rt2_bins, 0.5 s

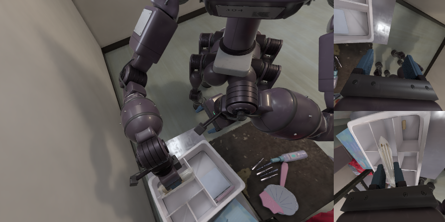R 841 -90 660, 19 29 -94, -57 -75 -34, 23. L 621 -35 728, -2 -41 -91, -64 -70 33, 72. Camera 876 -9 1217, -43 -31 -85, -36 92 -15

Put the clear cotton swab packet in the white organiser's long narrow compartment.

0 143 137 114 96 148 133 206 128 128 128 128 128 128 59
